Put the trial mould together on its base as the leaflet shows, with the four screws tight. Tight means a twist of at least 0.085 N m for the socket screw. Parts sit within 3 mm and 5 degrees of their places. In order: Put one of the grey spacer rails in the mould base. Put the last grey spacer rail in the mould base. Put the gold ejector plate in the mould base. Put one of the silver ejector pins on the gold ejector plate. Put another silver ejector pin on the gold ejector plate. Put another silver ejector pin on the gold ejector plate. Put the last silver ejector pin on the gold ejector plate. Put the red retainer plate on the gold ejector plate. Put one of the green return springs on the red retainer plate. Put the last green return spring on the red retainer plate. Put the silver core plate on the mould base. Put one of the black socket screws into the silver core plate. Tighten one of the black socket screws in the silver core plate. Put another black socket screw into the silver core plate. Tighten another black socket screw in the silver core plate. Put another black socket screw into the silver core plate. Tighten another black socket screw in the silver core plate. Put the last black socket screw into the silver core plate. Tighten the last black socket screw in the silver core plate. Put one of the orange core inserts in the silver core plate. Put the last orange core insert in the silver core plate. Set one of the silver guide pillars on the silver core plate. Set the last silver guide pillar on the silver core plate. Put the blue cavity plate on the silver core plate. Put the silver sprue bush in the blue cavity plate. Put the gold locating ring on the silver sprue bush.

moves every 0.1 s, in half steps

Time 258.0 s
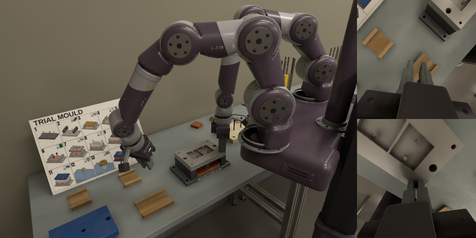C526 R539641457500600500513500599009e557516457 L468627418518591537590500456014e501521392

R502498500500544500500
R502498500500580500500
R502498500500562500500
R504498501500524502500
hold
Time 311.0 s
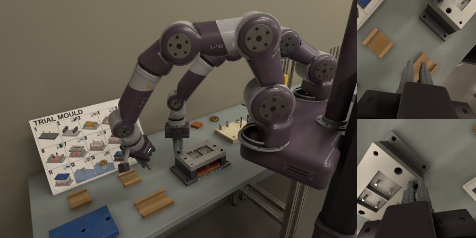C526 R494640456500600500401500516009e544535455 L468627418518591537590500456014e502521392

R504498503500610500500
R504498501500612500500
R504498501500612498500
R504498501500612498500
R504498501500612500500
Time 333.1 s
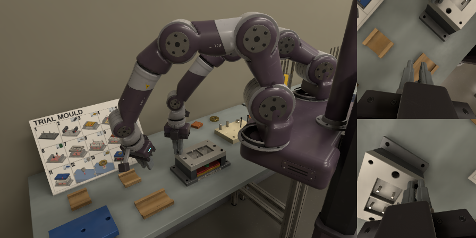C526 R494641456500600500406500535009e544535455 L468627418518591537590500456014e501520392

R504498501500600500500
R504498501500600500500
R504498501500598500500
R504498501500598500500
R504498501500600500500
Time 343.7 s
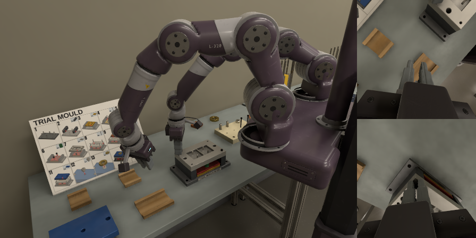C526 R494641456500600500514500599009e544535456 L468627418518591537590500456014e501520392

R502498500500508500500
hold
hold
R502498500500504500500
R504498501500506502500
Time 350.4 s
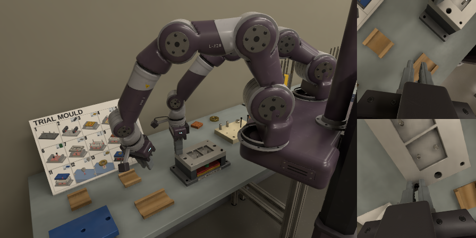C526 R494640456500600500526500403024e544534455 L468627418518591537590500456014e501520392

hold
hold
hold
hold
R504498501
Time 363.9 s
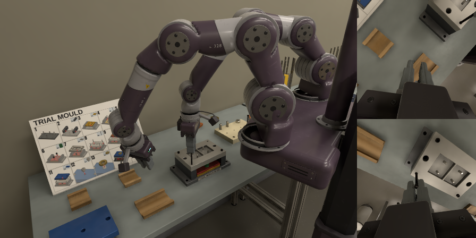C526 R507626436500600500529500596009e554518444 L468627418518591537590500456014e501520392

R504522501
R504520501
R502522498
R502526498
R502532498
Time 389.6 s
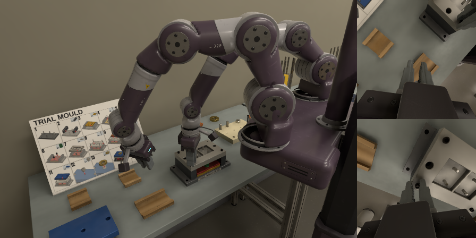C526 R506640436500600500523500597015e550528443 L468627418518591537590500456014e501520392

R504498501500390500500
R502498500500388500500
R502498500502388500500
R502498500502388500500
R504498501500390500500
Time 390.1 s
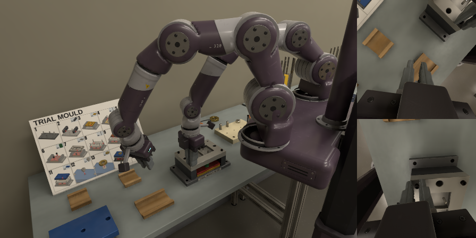C526 R506640436500600500429500571015e550528443 L468627418518591537590500456014e501520392

R504498501500388500500
R502498500500388500500
R502500500500388500500
R502500500500388502500
R504498501500388502500
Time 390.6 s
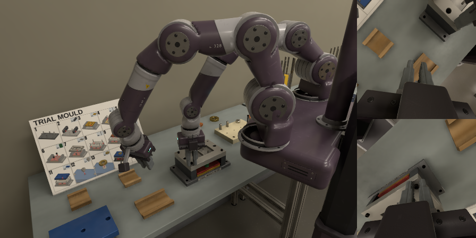C526 R506640436500600500403500476015e549528443 L468627418518591537590500456014e501520392

R504498501500390500500
R502498500500390500500
R502498500500388500500
R502498500500388502500
R504498499500414502500
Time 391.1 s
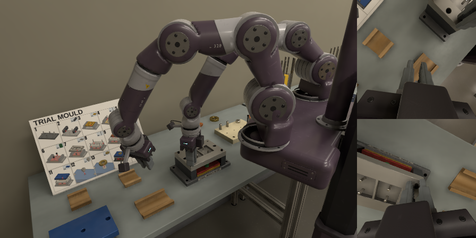C526 R506640436500600500469500405015e549528443 L468627418518591537590500456014e501520392

R504498501500456500500
hold
hold
hold
R502498498500500502494
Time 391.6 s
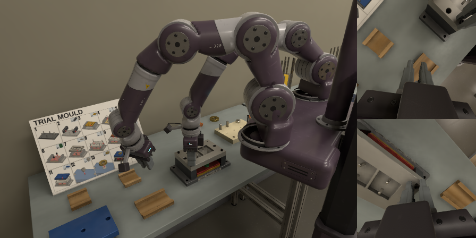C526 R506640436500600500488500401015e549528443 L468627418518591537590500456014e501520392

hold
R502498498500500500497
hold
R502498498500524500500
R502498498500568500500
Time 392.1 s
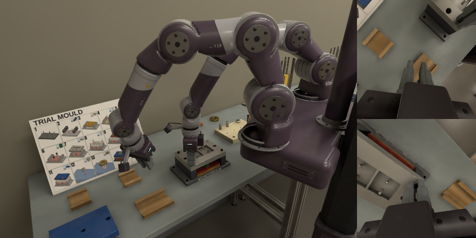C526 R506640436500600500483500402009e549528443 L468627418518591537590500456014e501520392

R502498498500600500500
R504500499500612502500
R504500499500612502500
R504500499500614500500
R504500499498614500500
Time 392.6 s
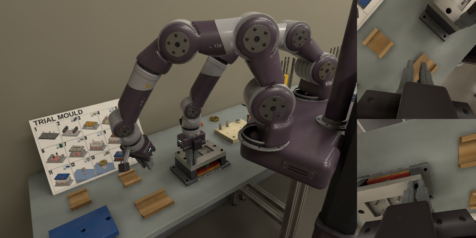C526 R506640436499600500409500458009e550528443 L468627418518591537590500456014e501520392

R504498501498614500500
R504498501498614500500
R504498501500612498500
R502498498500612500500
R502498498500612500500
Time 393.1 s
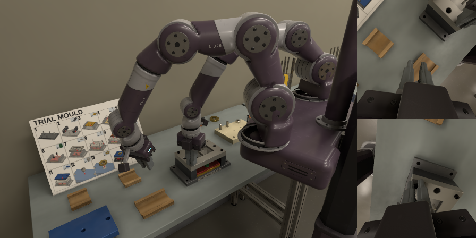C526 R506640436500600500417500556009e550528443 L468627418518591537590500456014e501520392

R502498500498612500500
R502498500498612500500
R502498500500612500500
R502498500500612500500
R502498500500612500500
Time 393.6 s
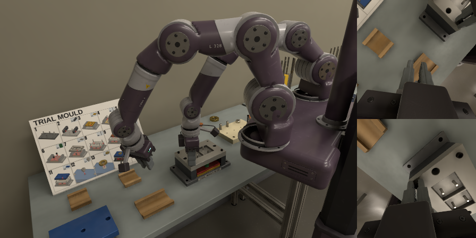C526 R506640436500600500505500600009e549528443 L468627418518591537590500456014e501520392

R502496500500612502500
R502496500500612502500
R502498500498610502500
R502498500498612500500
R504498501500612500500
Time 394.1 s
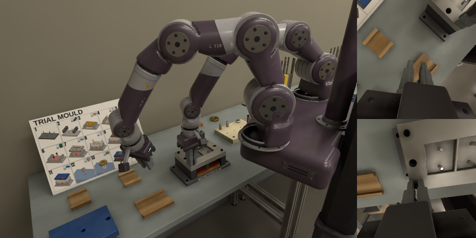C526 R506640436500600500588500548009e549528444 L468627418518591537590500456014e501520392

R504496501500610500500
R504498501500612500500
R502498498500612500500
R502498498500612502500
R502498498500610502500
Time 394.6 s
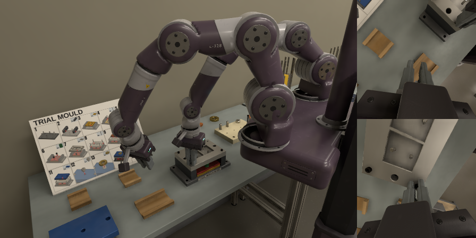C526 R506640436500600500586500450009e549528443 L468627418518591537590500456014e501520392

R502498498500610500500
R502498498500586500506
R502498500500546500500
hold
R502498500
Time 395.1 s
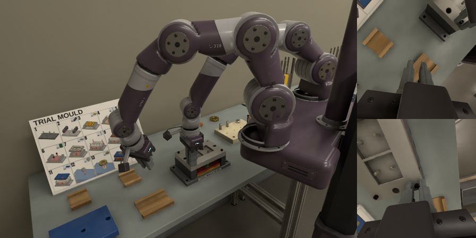C526 R506640436500600500543500409015e549528443 L468627418518591537590500456014e501520392

R502498500500474500500
R502498500500430500500
R504498501500400500500
R504498499500390500500
R504498499500390502500
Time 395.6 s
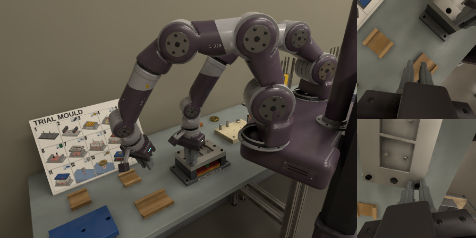C526 R506640436500600500588500452015e549528443 L468627418518591537590500456014e501520392

R502496500500388502500
R502496500500388500500
R502498500500388500500
R504500501500390500500
R504498501500388500500
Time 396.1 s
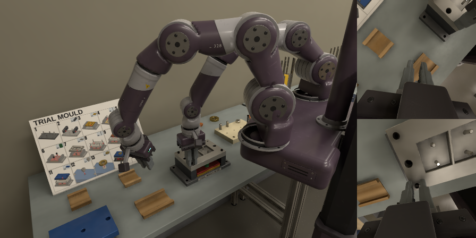C526 R506640436500600500587501549015e550528443 L468627418518591537590500456014e501520392

R502498498500388500500
R502498498502388500500
R502498500502388500500
R502498500500390500500
R504500501500388500500
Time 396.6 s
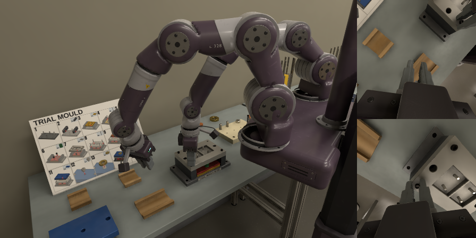C526 R506640436500600500503500600015e549528443 L468627418518591537590500456014e501520392

R504500501500388500500
R504498501500388500500
R502498500500388500500
R502498500500388500500
R502498498500390500500
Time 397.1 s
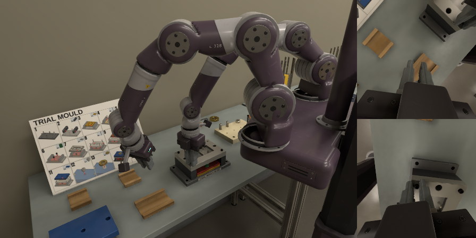C526 R506640436500600500422500563015e549528443 L468627418518591537590500456014e501520392

R502496498500388502500
R504498501500388502500
R504498501502388502500
R502498500502390500500
R502498500500390500500
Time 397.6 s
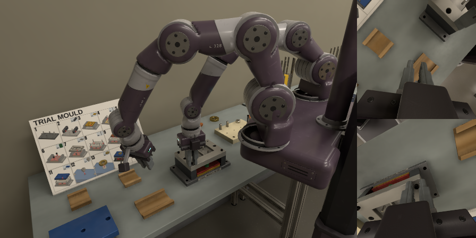C526 R506640436500600500410500457015e550528443 L468627418518591537590500456014e501520392

R502498500500388500500
R504498501500388500500
R504498501500388502500
R504498501500412502500
R502498500500456500500
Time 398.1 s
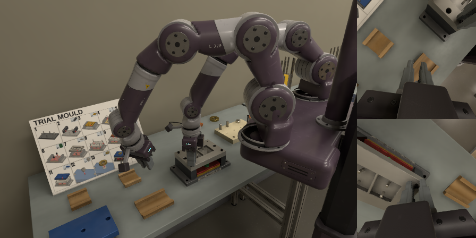C526 R506640436500600500483500401015e550528443 L468627418518591537590500456014e501520392

R502498500500488500500
hold
hold
R504500501500500500493
hold
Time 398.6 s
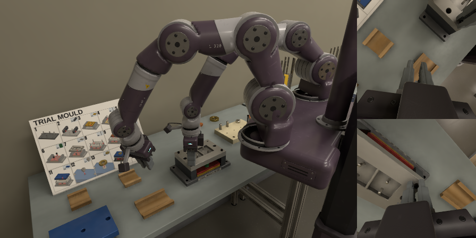C526 R506640436500600500489500401009e550528443 L468627418518591537590500456014e501520392

hold
hold
R504498499500526500500
R504498499500568500500
R504498499500600500500
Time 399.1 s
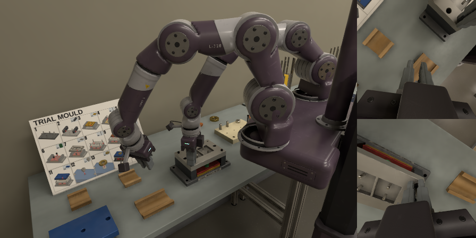C526 R506640436500600500458500409009e550528443 L468627418518591537590500456014e501520392

R502498498500610500500
R502498498500612500500
R502498498500612500500
R502500498500614500500
R502500498500612500500
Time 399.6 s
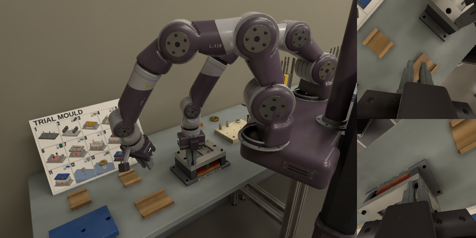C526 R506640436500600500401500489009e550528443 L468627418518591537590500456014e501520392

R502500498498612500500
R502498498498612502500
R502498498500612500500
R502498498500610500500
R502500498500612500500
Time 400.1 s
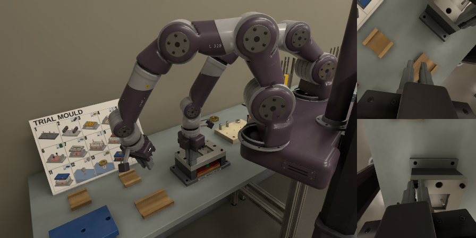C526 R506640436500600500431500572009e550528443 L468627418518591537590500456014e501520392

R502500498498612500500
R502500498498612500500
R502500498500612502500
R502500498500610502500
R502498498498612500500
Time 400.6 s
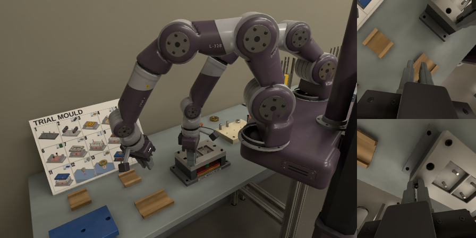C526 R506640436499600501525500597009e550528443 L468627418518591537590500456014e501520392

R502498500498612500500
R502500500500610500500
R502500500500610502500
R502500500500610502500
R502498500498612500500
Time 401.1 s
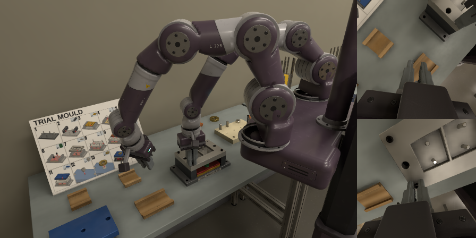C526 R506640436500600500598500519009e549528443 L468627418518591537590500456014e501520392

R502498500498612500500
R502498500500612502500
R502498498502614502500
R502498498500610500500
R502500498500612500500
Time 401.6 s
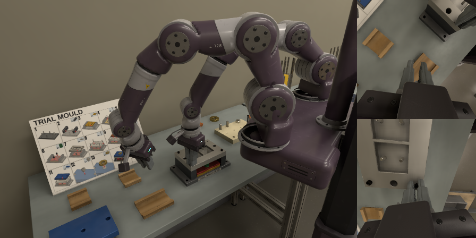C526 R506640436500600500568500427009e549528443 L468627418518591537590500456014e501520392

R502500498500586500505
R502500498500544502500
R502500498500512502500
R504498501
R504496501500474500500
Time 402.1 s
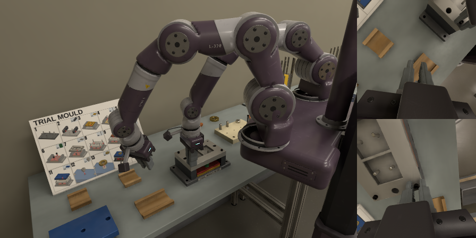C526 R506641436499600500545500410014e550528443 L468627418518591537590500456014e501520392

R504496501500432500500
R502498500500400500500
R502500500500390500500
R502500500500388500500
R502498500500388500500
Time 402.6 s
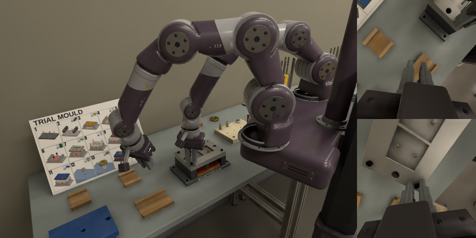C526 R506641436500600500598500481014e549529443 L468627418518591537590500456014e501520392

R502498500500388500500
R504498501500388500500
R504498501500388500500
R502498500500388500500
R502498500500388500500
